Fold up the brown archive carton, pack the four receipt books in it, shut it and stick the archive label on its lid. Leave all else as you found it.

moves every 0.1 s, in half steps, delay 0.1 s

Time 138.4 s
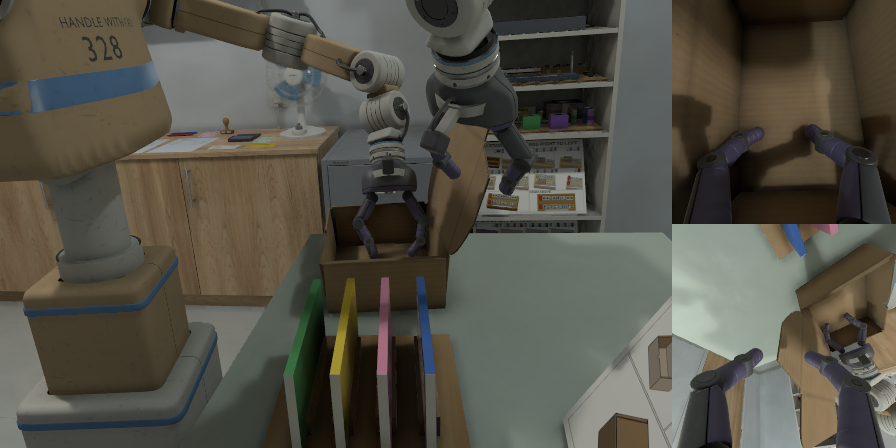C519 R539546404521584550421484560048t500467646i500532647e471473350 L518590461498587452400500503047t500533646i500469646e477506524

R490524548504524512500
R489504529512546526500
R489492517515558533500 Li500497502
R490490512515560536500
R485490512515560536500 Lt500498501
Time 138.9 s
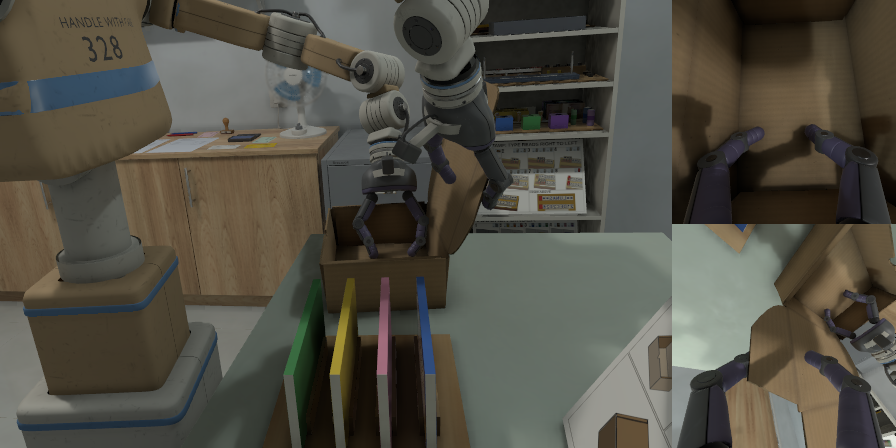C519 R537550414522584549448467579048t500467646i500532647e473479354 L518590461498587452400500503047t500533646i500469646e477506524

R481492514516560534500e500510493 Lt500497501
R475494513516560534500e496508488 Li500496502
R471494515515560536500 Li500495501
R467496522515560536500t500501500
R466498531515556533500
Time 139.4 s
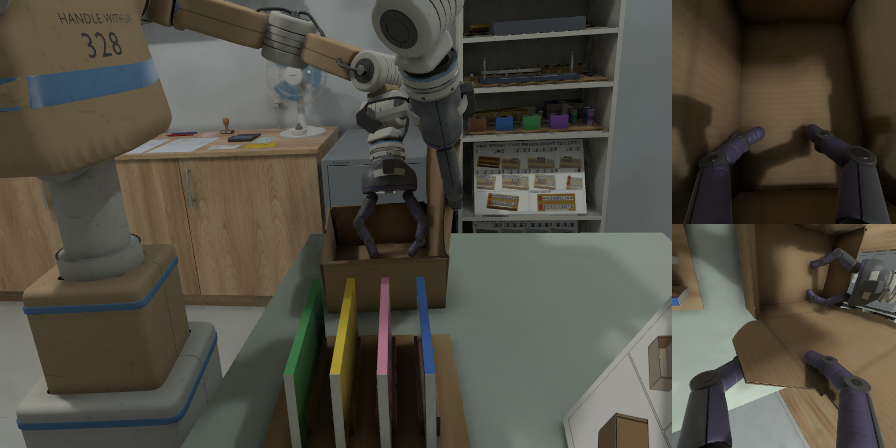C519 R532549417522584549508448585049t500466646i500532647e472482352 L518590461498587451400500503046t500533647i500469647e477506523

R469498542511538524500 Li500495501
R469498552507518512500t500503500 Li500495501
R480500554 Lt500498500i500494501
R486498544
R477488492499488494500
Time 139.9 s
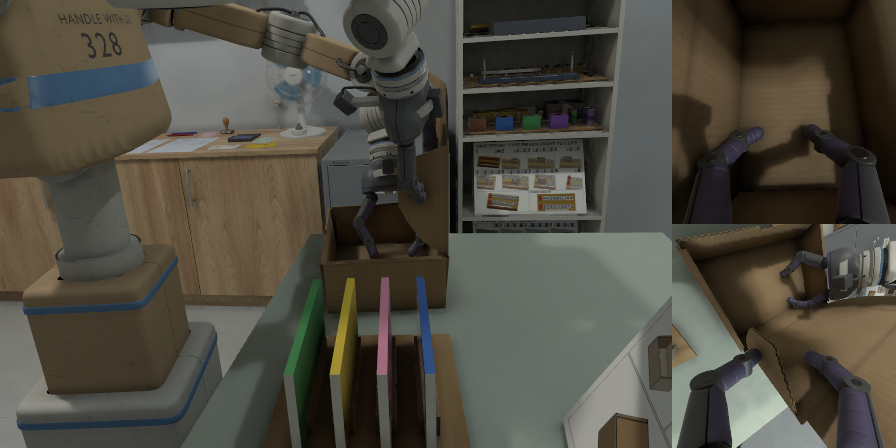C519 R526549427522584549535446577049t500466646i500532647e473485353 L517590461498587452400500504047t500532646i500469646e477506523

R460476436494476487500t500503500 Lt500498500
R449456408492464479500
R448444417489458476500
R464458449492468483500t500499500 Li500494502
R483482482
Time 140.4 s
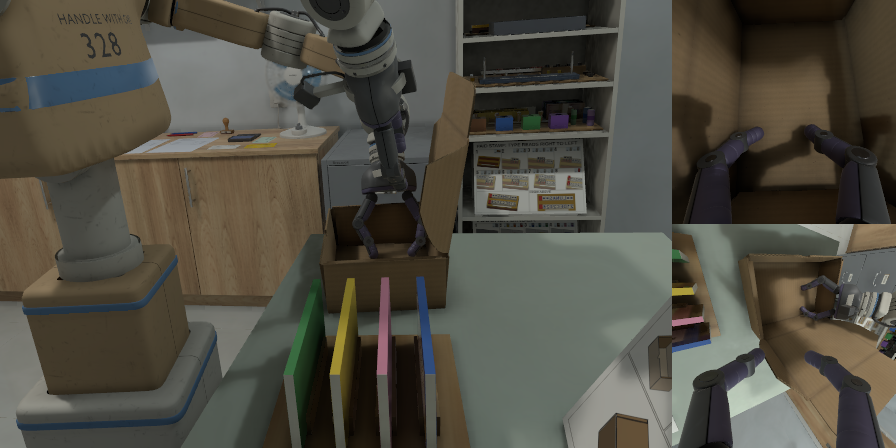C519 R516540412522584549506448585046t500469646i500532647e465482339 L517590461498587452400500503047t500532646i500469646e477506523

Lt500499500i500494502
hold
R498498499502502501500 Li500493502
R494492494515518510500
R491486487533536519500 Li500492502
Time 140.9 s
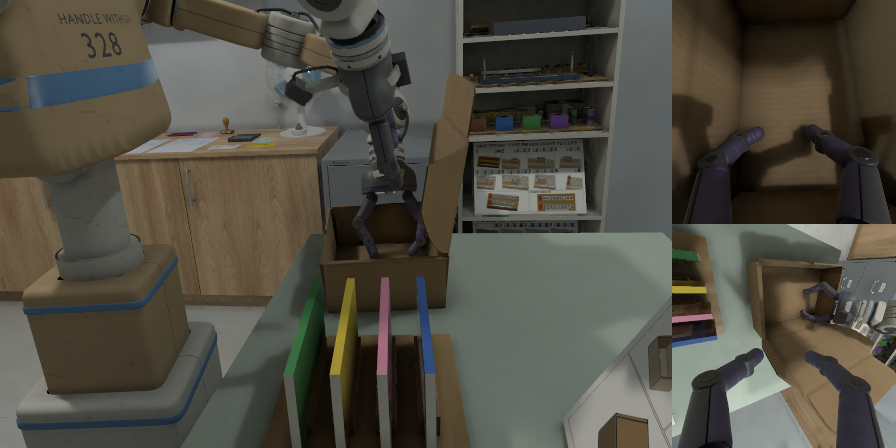C519 R515539411522584550505447585048t500468646i500532647e463480336 L518590461499587451400500503047t500533646i500469646e477506524

R488482485542544524500e454524449 Lt500498501
R488482485543546522500e447528450 Li500491502
R487482487543546522500
R487482487543546525500
R486482489542544524500 Li500491502
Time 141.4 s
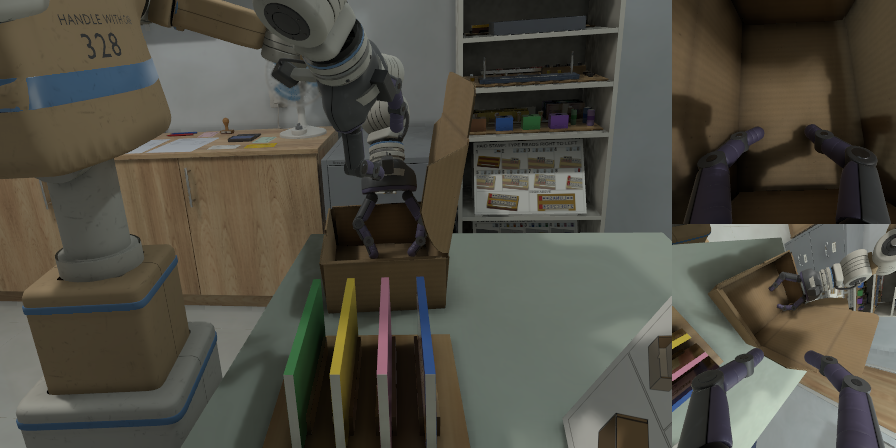C519 R512535407530567568547428551048t500468646i500532647e451487325 L518590461498587451400500503047t500532646i500469646e477506524

R489482491543544522500
R498484492540542523500 Li500491502
R517484496536540525500
R554482508532536532500 Li500491502
R590480519526528533500
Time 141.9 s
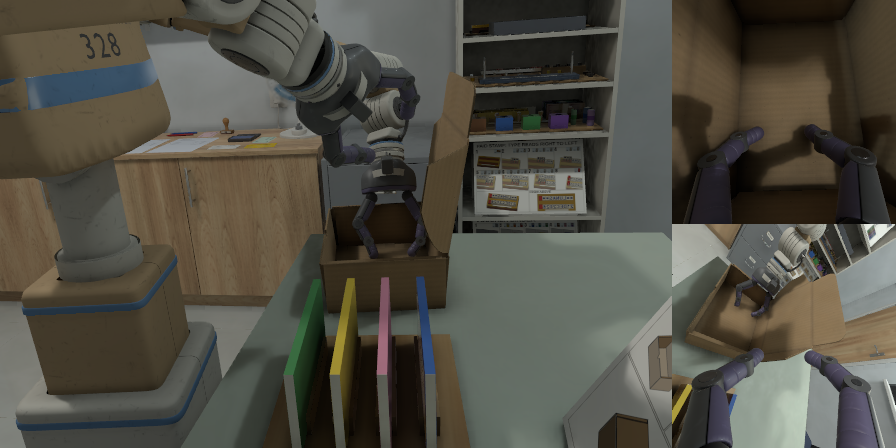C519 R514531405544551574574433502048t500468646i500532647e440493318 L517590461498587452400500503047t500532646i500469647e477506523

R606480527522524536500e581498556 Li500491502
R600482533521524535500 Li500490502
R572490551514518523500 Lt500499500
R545498574508512514500 Lt500499500
R523502595503506507500
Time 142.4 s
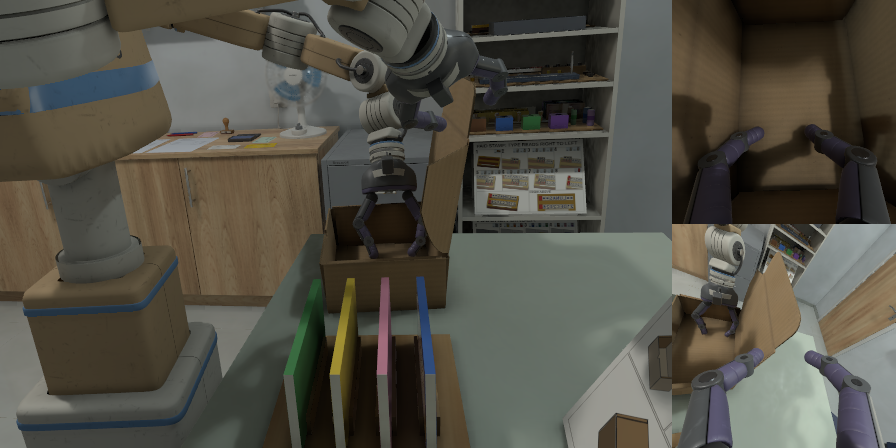C519 R537527414544550574587457477048t500468646i500532647e457494331 L518590461498587452400500503047t500532646i500469646e477506524

R509502601498502499500 Li500489502
R496504566488488478500
R489506521475474458500
R484508495470466450500e494486487 Li500488502
R484508492468464449500
